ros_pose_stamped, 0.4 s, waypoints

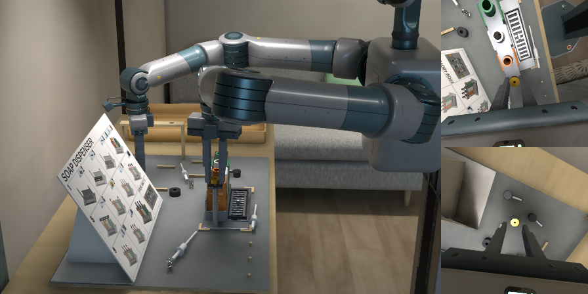R 766 -142 920, -1 0 -100, 25 -97 0, 41. L 523 110 995, 0 0 -100, -98 18 0, 25. Base. Camera 406 1586 1661, 6 -93 -37, -100 -7 -1
right_pose: {position: {x: 0.7657, y: -0.1419, z: 0.9195}, orientation: {x: -0.992, y: -0.128, z: 0.004, w: 0.001}}
right_gripper: {position: 0.0406}
left_pose: {position: {x: 0.5226, y: 0.1098, z: 0.9953}, orientation: {x: 0.639, y: -0.770, z: 0.002, w: 0.001}}
left_gripper: {position: 0.0247}
base: {forward: 0.0000, left: 0.0000, turn_left: 0.000}

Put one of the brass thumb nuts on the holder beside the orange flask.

right_pose: {position: {x: 0.7656, y: -0.1420, z: 0.9196}, orientation: {x: -0.992, y: -0.128, z: 0.004, w: 0.001}}
left_pose: {position: {x: 0.5230, y: 0.1094, z: 0.9933}, orientation: {x: 0.516, y: -0.856, z: 0.002, w: 0.002}}
left_gripper: {position: 0.0000}
base: {forward: 0.0000, left: -0.0001, turn_left: 0.000}
